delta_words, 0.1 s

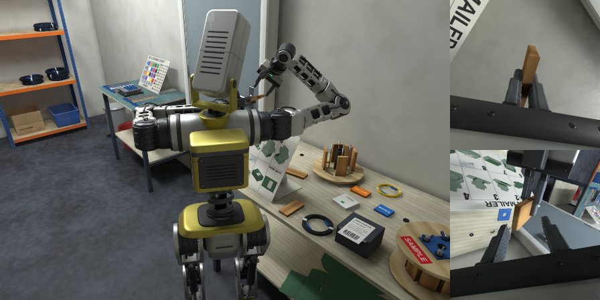R 149 386 1317, -35 79 50, -78 -54 32, 52. L 110 450 1364, 79 0 61, -30 -87 39, 11. Base. Camera 1620, -1 46 89, 100 2 0

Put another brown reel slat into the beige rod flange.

R left 3 up 2 away 4 tipnear 4 cw 6 tipleft 4 close 4 L right 0 tipnear 5 tipright 4 close 11 B500500500
